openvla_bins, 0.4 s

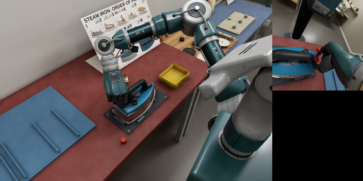R -57 43 792, 0 69 73, 34 68 -65, 14, tips 15 26 124, 17 65 125, 7 45 69, -10 42 62, -21 41 56. Base. Camera 707, 0 -69 -72

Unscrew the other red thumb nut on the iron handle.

128 128 128 128 128 128 0 129 140 126 130 116 126 128 128 128 128 128 128 128 128 128 128 128 128
